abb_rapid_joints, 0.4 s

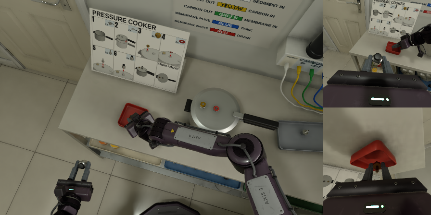R joints 74 0 -115 62 -25 -22 -67, 608 128 864, 54 35 -77, -55 84 0, 23. L joints 59 96 -127 134 43 -18 -123, 405 301 992, 89 -16 -42, -17 -99 1, 28. Torso joints 816. Camera 259 37 1912, 35 -3 -94, -8 -100 0
T_ROB_R: MoveAbsJ [74.1,-0.1,-114.7,61.5,-24.8,-21.8,-66.8], vmax, fine, tool0;
T_ROB_R: g_MoveTo 23.5;
T_ROB_L: MoveAbsJ [59.3,95.9,-127.0,133.6,43.4,-17.8,-122.6], vmax, fine, tool0;
T_ROB_L: g_MoveTo 27.6;
Set_torso [816.1];

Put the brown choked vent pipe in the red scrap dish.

T_ROB_R: MoveAbsJ [72.9,-0.6,-115.4,60.0,-23.4,-21.5,-67.6], vmax, fine, tool0;
T_ROB_R: g_MoveTo 0.5;
T_ROB_L: MoveAbsJ [59.3,95.8,-127.0,133.6,43.4,-17.8,-122.7], vmax, fine, tool0;
T_ROB_L: g_MoveTo 19.7;
